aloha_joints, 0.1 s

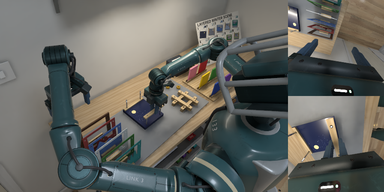R joints 99 25 -108 97 -83 75 -17, 453 -75 899, 0 0 -100, -100 4 0, 17. L joints 110 43 -82 72 -82 115 -148, 514 300 1148, 0 0 -100, 0 100 0, 110. Torso joints 367. Base. Camera 9 515 1694, 48 -55 -69, -73 -68 3
[1.925, 0.754, -1.436, 1.262, -1.426, 2.005, -2.583, 1.00, 1.733, 0.435, -1.884, 1.697, -1.448, 1.309, -0.304, 0.16, 0.367, 0.000, 0.000, 0.000]

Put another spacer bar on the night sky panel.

[1.925, 0.754, -1.436, 1.262, -1.426, 2.005, -2.583, 1.00, 1.723, 0.433, -1.889, 1.694, -1.456, 1.301, -0.303, 0.11, 0.367, 0.000, 0.000, 0.000]
